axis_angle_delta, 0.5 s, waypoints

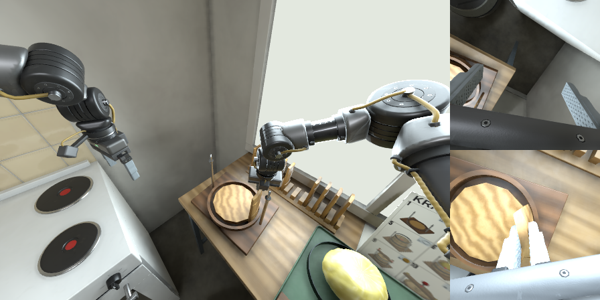R 539 -103 178, 25 -3 -97, -12 -99 0, 12. L 442 363 342, 0 0 -100, 41 91 0, 110. Base. Camera 136 8 683, 78 7 -62, 9 -100 0

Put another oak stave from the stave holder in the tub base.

right position: 0.0 0.1 0.0; rotation: 0.99 0.16 -0.05 0.1; gripper: 2.5
left position: 0.0 0.0 0.0
base: 0.0 0.0 0.0
